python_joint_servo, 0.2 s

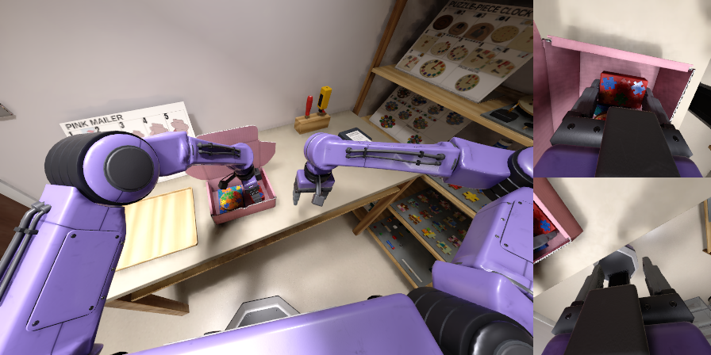R joints 117 58 65 124 -50 -97 99, 413 -198 137, 1 0 -100, -13 -99 0, 70. L joints 122 -14 26 76 4 -46 -39, 540 -38 41, 3 -20 -98, -99 -16 0, 74. Torso joints 710. Base. Camera 126 -13 622, 63 -11 -77, -17 -99 0
right.servo_j([2.042, 1.013, 1.131, 2.172, -0.880, -1.688, 1.732])
right.gripper.move(0.070)
left.servo_j([2.127, -0.243, 0.448, 1.327, 0.078, -0.803, -0.680])
left.gripper.move(0.074)
torso.move(0.710)
base.move(0.000, 0.000, 0.000)

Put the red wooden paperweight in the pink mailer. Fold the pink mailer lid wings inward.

right.servo_j([2.042, 1.014, 1.131, 2.173, -0.880, -1.688, 1.733])
left.servo_j([2.103, -0.249, 0.438, 1.323, 0.066, -0.776, -0.690])
left.gripper.move(0.064)
base.move(0.000, 0.000, -0.001)
